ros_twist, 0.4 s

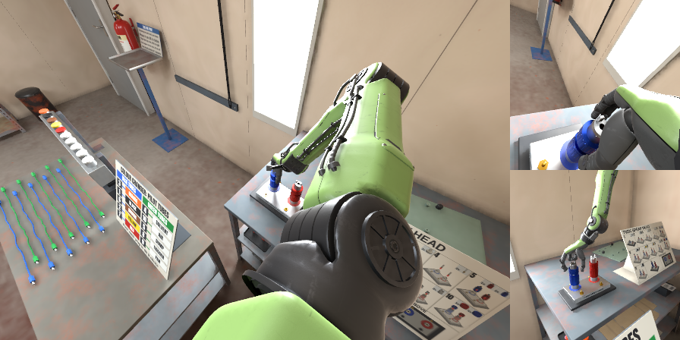R 353 -534 975, 7 5 -100, 68 -74 1, 61, tips 15 9 124, 23 85 125, 6 85 126, -10 41 65. Base. Head -52 50. Camera 97 -61 1632, 40 -51 -77, -79 -61 0

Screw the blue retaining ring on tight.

twist: {linear: {x: 0.001, y: 0.000, z: 0.000}, angular: {x: -0.13, y: 0.15, z: 0.53}}
gripper: {position: 0.061}
thumb: {thumb_x: 0.000, thumb_y: 0.000, thumb_z: 0.000}
index: {index_x: 0.000, index_y: 0.000, index_z: 0.000}
middle: {middle_x: 0.000, middle_y: 0.000, middle_z: 0.000}
ring: {ring_x: 0.000, ring_y: 0.000, ring_z: 0.000}
cmd_vel: {linear: {x: 0.000, y: 0.000}, angular: {z: 0.000}}
head: {pan: 0.00, tilt: 0.00}
